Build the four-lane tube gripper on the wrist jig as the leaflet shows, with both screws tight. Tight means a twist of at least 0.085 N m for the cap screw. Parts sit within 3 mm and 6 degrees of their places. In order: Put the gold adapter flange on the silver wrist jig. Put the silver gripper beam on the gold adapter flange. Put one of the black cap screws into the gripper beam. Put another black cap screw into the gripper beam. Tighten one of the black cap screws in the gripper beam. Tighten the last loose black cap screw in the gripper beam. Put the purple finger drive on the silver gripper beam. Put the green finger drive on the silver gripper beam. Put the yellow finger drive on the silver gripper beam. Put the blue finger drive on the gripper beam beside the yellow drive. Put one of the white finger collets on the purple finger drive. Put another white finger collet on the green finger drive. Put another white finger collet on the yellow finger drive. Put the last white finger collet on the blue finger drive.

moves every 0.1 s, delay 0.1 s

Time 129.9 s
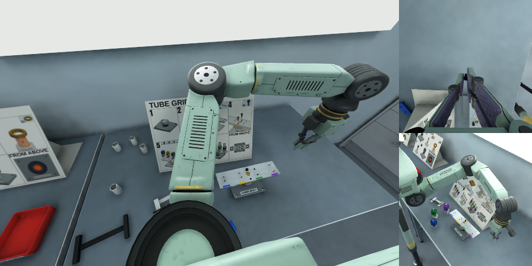C548 R597600328499600501522501403006e507545331 E488548

B492528500
B490533500
B489537500
B488540500
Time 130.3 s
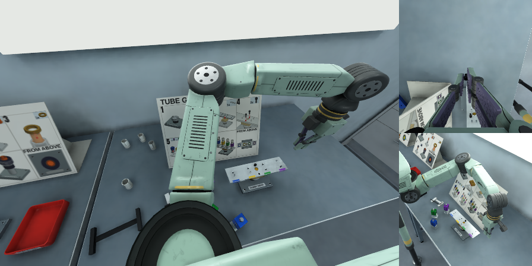C548 R597600328499600501522501403006e505545330 E488548

B488541500
B488541500
B488541500
B488539500
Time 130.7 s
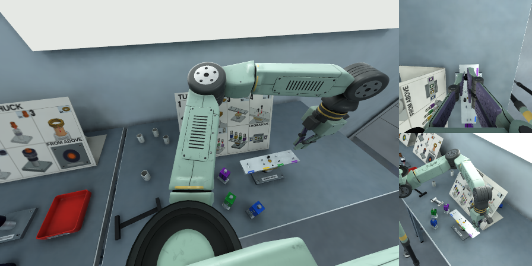C548 R597600328499600501522501403006e507545331 E488548

B489537500
B490534500
B491529501
B493524500
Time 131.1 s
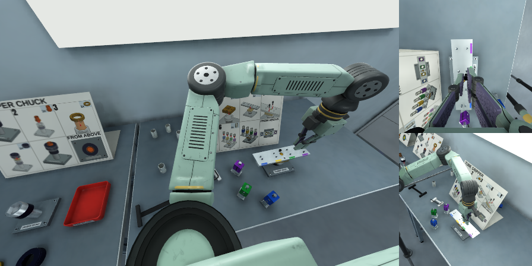C548 R597599328500600501522501403006e508545332 E488548

B495518500
B497512500
hold
hold
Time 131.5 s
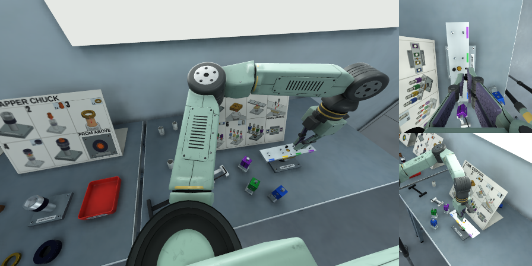C548 R597599328500600501522501403006e507545331 E488548

hold
hold
hold
hold
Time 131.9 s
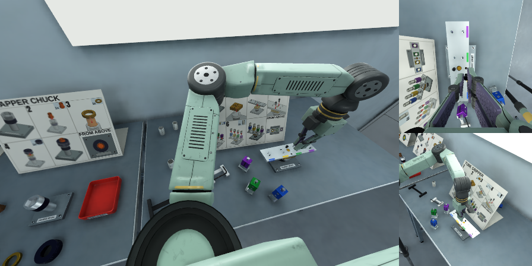C548 R597600328499600501522501403006e507545331 E488548

hold
R501502500
R501505500
R502509501
R502511501
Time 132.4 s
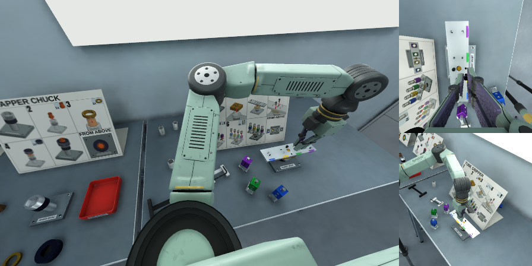C548 R598600328499600501522501403006e508546332 E488548

R501512501
R501511500
R500510500
R500509500
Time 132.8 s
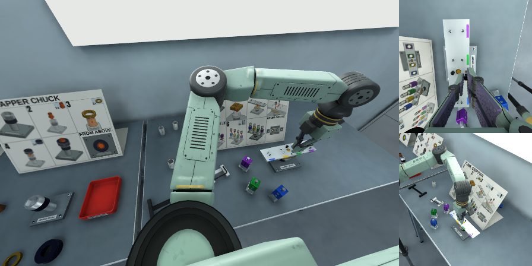C548 R598605328499600501522501403006e508548332 E488548

R500507500499500499500
R500504500
R500502500500500500500
hold
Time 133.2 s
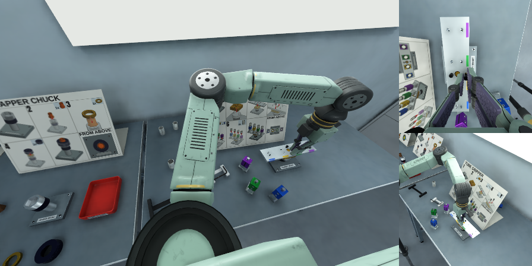C548 R598608328500600500522500403006e508549333 E488548

hold
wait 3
R500500501
hold
hold
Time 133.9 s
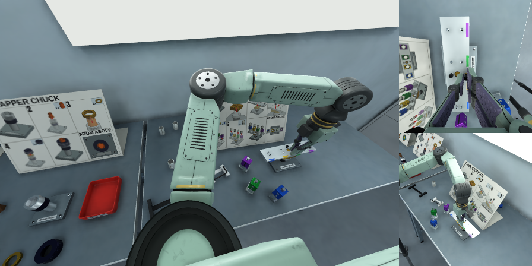C548 R598608328500600500522500403006e508549333 E488548

R499501500
R500502500
R500503500
R500503500
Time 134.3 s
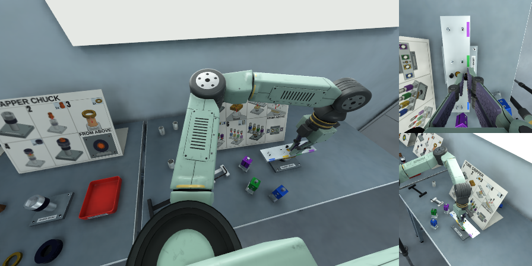C548 R598609328500600500522500403006e508550333 E488548

R500502500
R500502500
R500502500
R500502500
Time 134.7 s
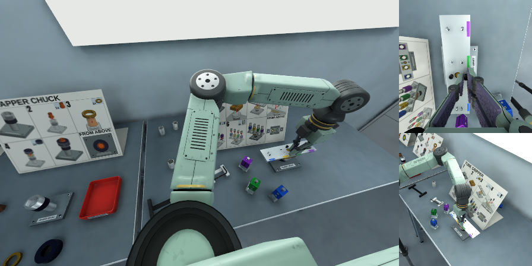C548 R598610328500600500522500403006e508550333 E488548

R500503500
R500503500
R500502500
R500502500
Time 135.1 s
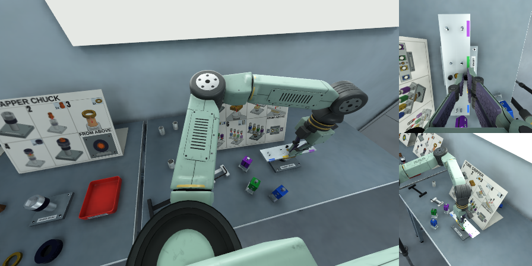C548 R598611328500600500522500403006e508551333 E488548

R500503500
R500503501
R500500500
R500500501
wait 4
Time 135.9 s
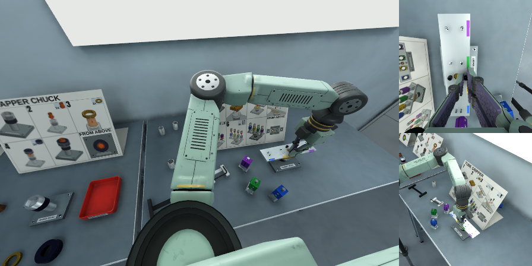C548 R598611328500600500522500403006e508551333 E488548

R500500501500503500500
R500501501500521500500
R501501501500541500500
R501501501500550500500
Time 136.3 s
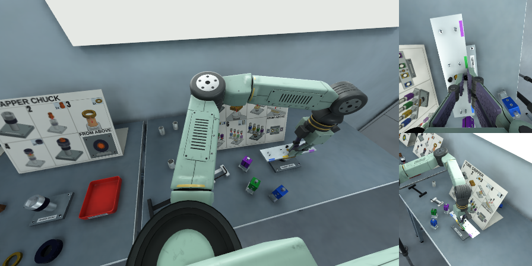C548 R598612328500600500493500400006e508553334 E488548

R501501500500553500500
R501501500500553500500
R501501500500553500500
R501501500500552499500
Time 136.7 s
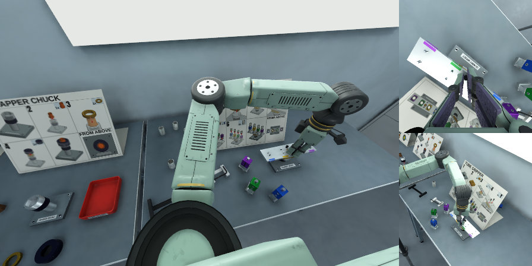C548 R599612328500600500433500426006e509556335 E488548

R500501500500553499500
R500501500500553500500
R500501500500549500500
R500501500500532500500
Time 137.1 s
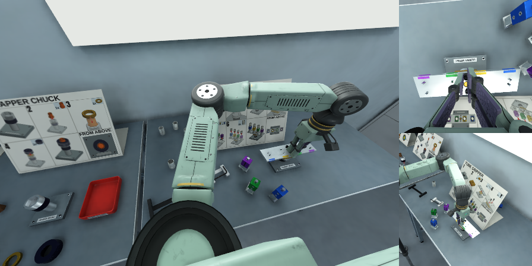C548 R599612328500600500400500502006e509560336 E488548

hold
hold
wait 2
R500501500500500500507
hold
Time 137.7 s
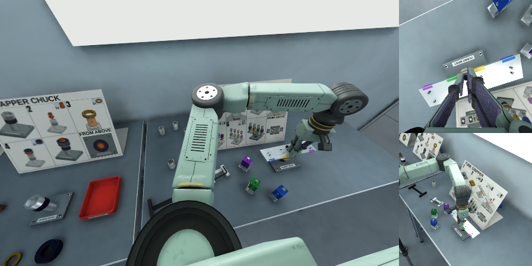C548 R599612328500600500401500513006e509561336 E488548

hold
hold
R500499500500488500500
R500499501500469500500
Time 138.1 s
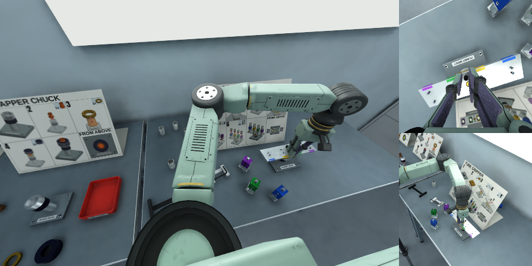C548 R598612328500600500401500513013e509561336 E488548

R500499501500454500500
R500499501500449500500
R500500500500449500500
R500500501500450500500
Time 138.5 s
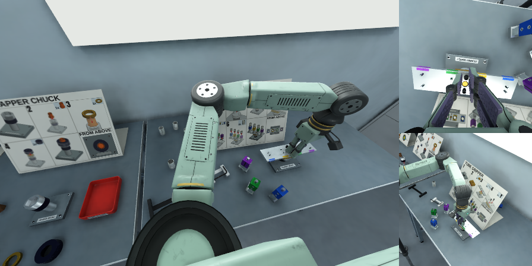C548 R599612328500600500410500456013e509558335 E488548

R499500500500449500500
R499500500500448500500
R499500500500449500500e499493498
R499500500500449500500
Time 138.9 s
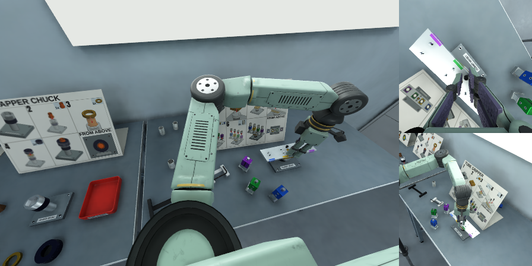C548 R598612328500600500464500407013e508554334 E488548

R499500500500450500500
R500499500500449500500
R500500500500449500500
R499500500500450500500
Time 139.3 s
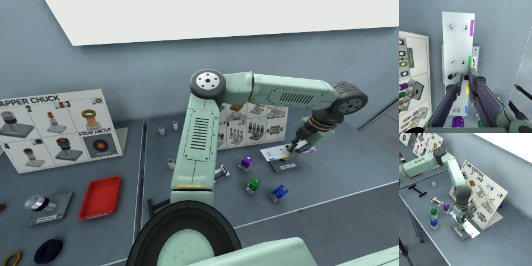C548 R598611328500600500546500411013e508548332 E488548

R499500499500449500500e499499500
R499500499500449500500e499504502
R500500499500448500500
R500500500500450500500e500501500
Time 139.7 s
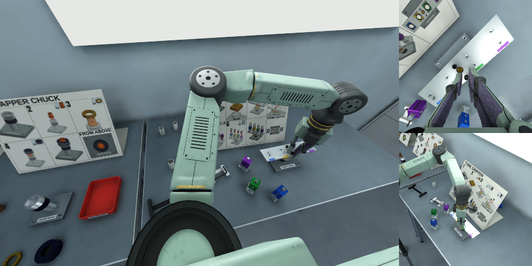C548 R598612328500600500594500467013e508547332 E488548

R500500499500450500500e500505501
R500501500500448500500
R501499499500461500500
R501499499500480500500
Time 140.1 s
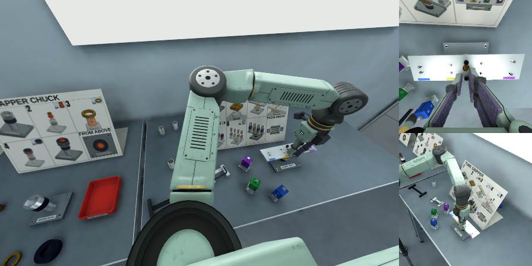C548 R598611328500600500595500531013e507547332 E488548

hold
hold
hold
R500500500500501500493
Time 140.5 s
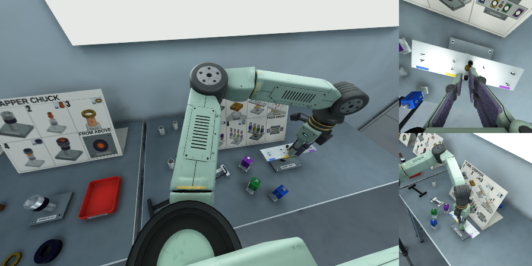C548 R598611328500600500588500547013e508545331 E488548

hold
R500500500500500500500
hold
hold
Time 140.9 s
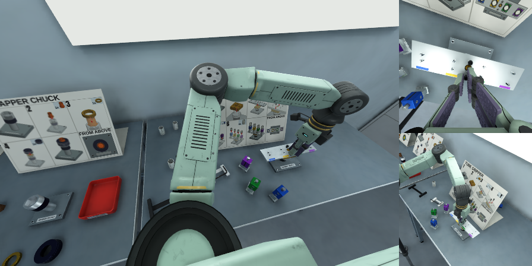C548 R598611328500600500588500547007e508545332 E488548

R500500500500500500497
hold
hold
hold
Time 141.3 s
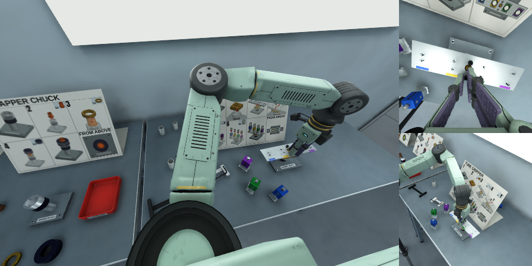C548 R598611328500600500588500547006e508545332 E488548

hold
R500500500500521500500
R500500500500542500500
R500500501500550500500
R500501501500550500500
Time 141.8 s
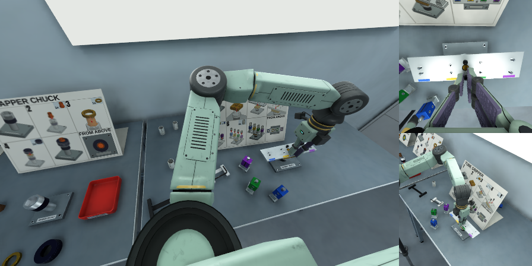C548 R598611328500600500600500510006e508547332 E488548

R500501501500551500500
R500501501500551500500
R500500501500550500500
R500500501500551500500
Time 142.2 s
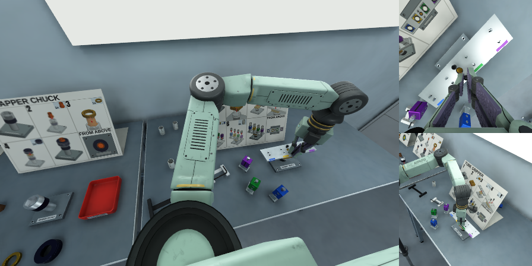C548 R598611328500600500574500433006e508553334 E488548

R500500501500552500500
R500501500500550500500
R501501500500551500500
R501501500500551500500e502512503
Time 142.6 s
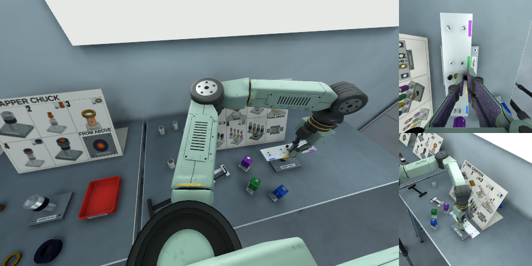C548 R598611328500600500517500401006e508556335 E488548

R501500500500551500500
R500500500500550500500
R500500500500551500500
R500500500500552500500
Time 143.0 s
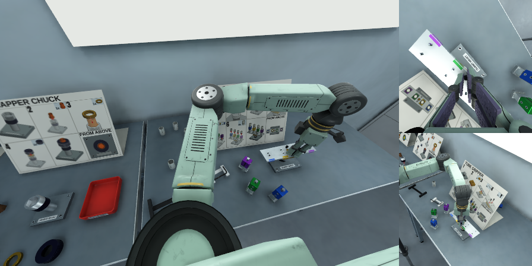C548 R598612328500600500445500416006e509561336 E488548

R501500500500551500500
R501500500500551500500
R500500500500551500500
R500500500500547500500e502509501
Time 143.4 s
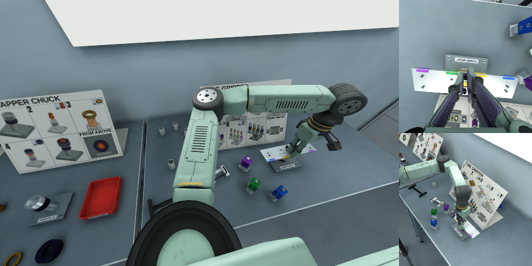C548 R599612328500600500401500486006e509565336 E488548

R500500500500529500500
R500500500500511500500
hold
hold
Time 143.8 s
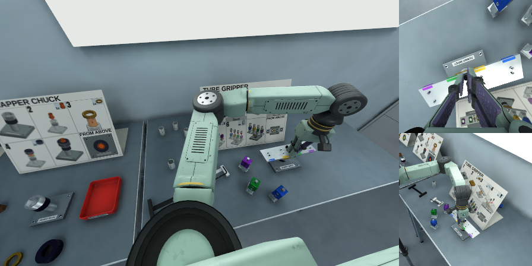C548 R599612328500600500401500513006e510567336 E488548

hold
R500500500500500500507
hold
hold
hold
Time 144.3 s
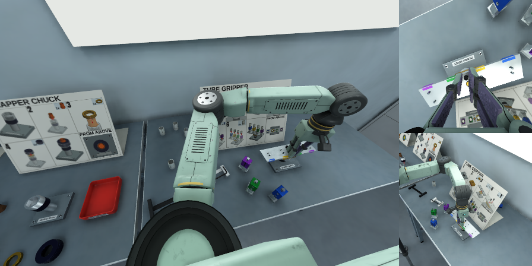C548 R599612328500600500401500513013e510566336 E488548

R500500500500489500500
R500500500500469500500
R500500501500454500500
R500500501500450500500
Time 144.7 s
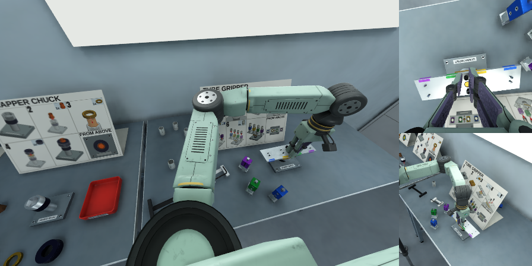C548 R599612328500600500401500484013e510566336 E488548

R500500500500449500500
R500500500500450500500
R499500501500449500500
R499500501500448500500
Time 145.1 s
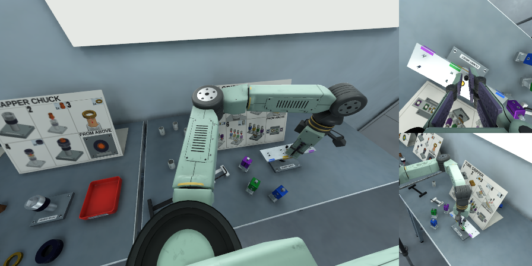C548 R599612328500600500447500415013e509562336 E488548

R499500500500449500500
R499500500500450500500e499495499
R499500500500449500500
R500500500500449500500
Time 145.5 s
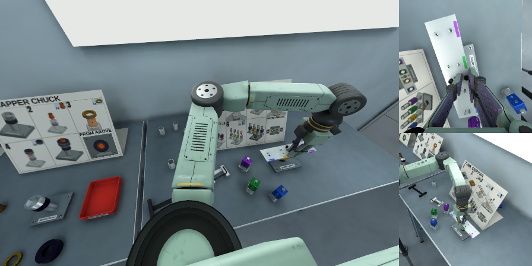C548 R598612328500600500509500400013e509559335 E488548

R500499499500449500500
R499500499500450500500
R499500499500449500500
R500500500500449500500
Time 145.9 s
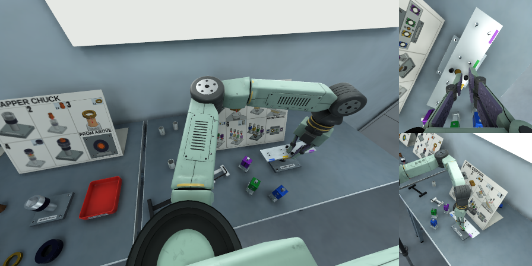C548 R598612328500600500575500434013e508555334 E488548

R500500500500449500500
R500500500500448500500
R500500499500450500500e499491497
R500500499500449500500
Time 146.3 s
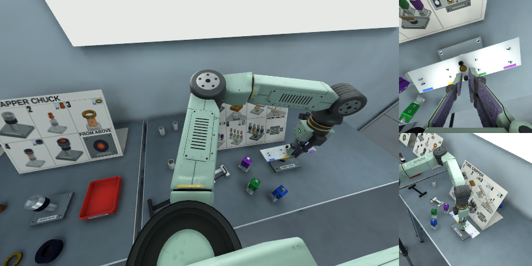C548 R598612328500600500600500503013e508550333 E488548

R500500499500460500500
R500499500500480500500
hold
hold
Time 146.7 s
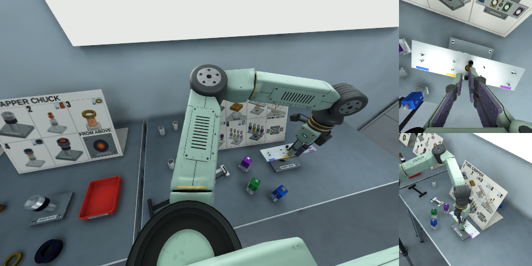C548 R598612328500600500588500547013e508546332 E488548

hold
R500500500500500500493
hold
hold
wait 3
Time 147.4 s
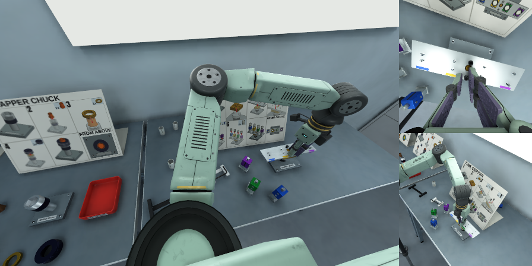C548 R598612328500600500588501547012e508546332 E488548

hold
hold
hold
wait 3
R500500500500521500500
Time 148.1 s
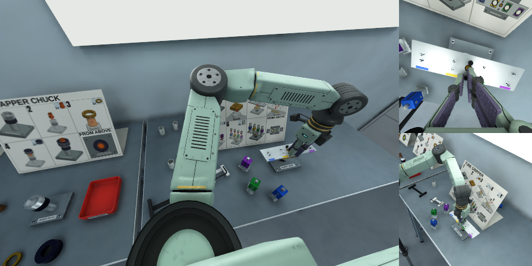C548 R598612328500600500588500547007e508546332 E488548

R500500500500542500500
R500500501500551500500
R500500501500551500500
R500500501500551500500
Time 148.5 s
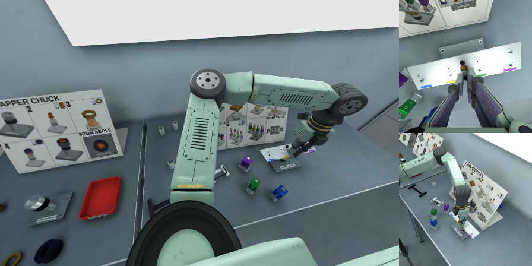C548 R598612328500600500600500491007e508550333 E488548

R500500501500551500500
R500500501500551500500
R500500501500551500500
R500500501500550500500e501513503
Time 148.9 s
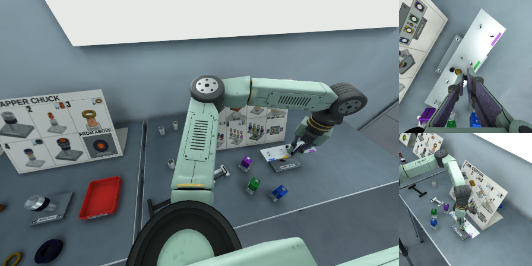C548 R598612328500600500567500425006e508554334 E488548

R501500501500551500500
R501500500500552500500
R500500500500552500500
R500500500500550500500
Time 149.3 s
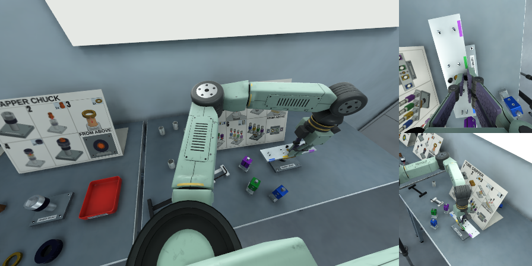C548 R598612328500600501498501400006e509559335 E488548

R500500500500550500500
R501500500500551500500
R501500500500552500500
R500500500500551500500
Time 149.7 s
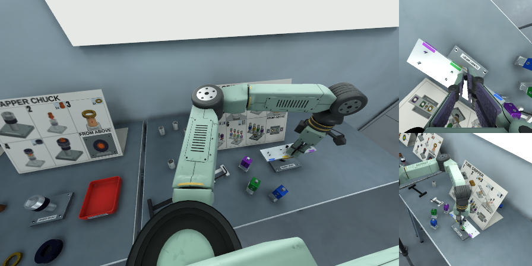C548 R599612328500600500431500428006e509562336 E488548

R500500500500552500500
R500500499500551500500
R500500499500546500500e502509501
R500500500500530500500
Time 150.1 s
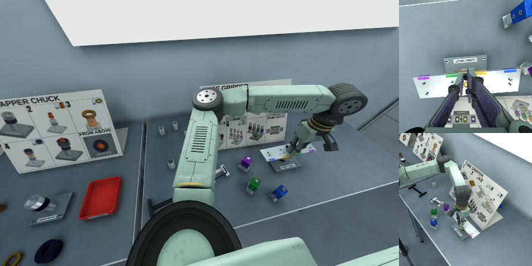C548 R599612328500600500400500495006e509564336 E488548

R500500500500511500500
hold
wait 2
R500500500500500500507
hold
